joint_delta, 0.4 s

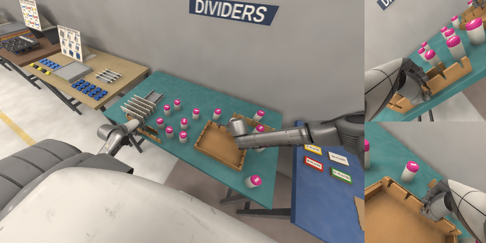R joints 77 33 -119 99 23 -59 126, 633 -68 58, 2 0 -100, 100 -6 2, 1, tips 18 45 133, 26 62 135, 7 62 134, -11 44 71. L joints -27 25 8 125 34 -50 -7, 398 442 56, 21 -3 -98, -97 10 -21, 19, tips 16 -33 134, 26 -68 135, 6 -68 135, -11 -43 71. Torso joints 904. Base. Camera 121 31 734, 54 24 -80, 41 -91 0

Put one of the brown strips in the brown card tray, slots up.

R500500500500499500500499t503512496i499494498m500496498r499500500 L500499499497500503498499t500500500i500500500m500500500r500500499 B500500500
